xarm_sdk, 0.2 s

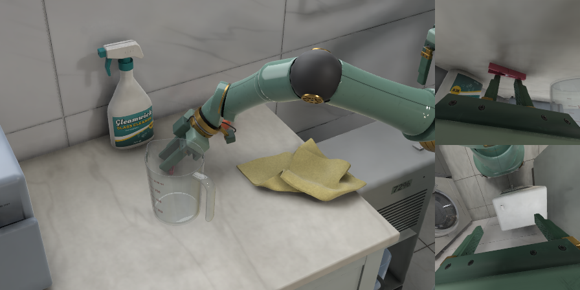R 377 6 935, 0 0 -100, 0 100 0, 110. L 524 678 818, 26 62 -74, -92 39 0, 30. Camera -478 1116 1750, 67 -39 -63, -49 -87 1
right.set_servo_cartesian([377.0, 6.1, 935.4, -180.0, -0.1, 180.0])
right.set_gripper_position(850)
left.set_servo_cartesian([523.6, 677.5, 818.0, 179.9, 42.2, -113.3])
left.set_gripper_position(231)

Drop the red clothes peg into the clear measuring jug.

right.set_servo_cartesian([377.2, 6.1, 935.4, -180.0, -0.1, 179.9])
left.set_servo_cartesian([519.0, 663.6, 818.0, 179.8, 42.2, -112.1])
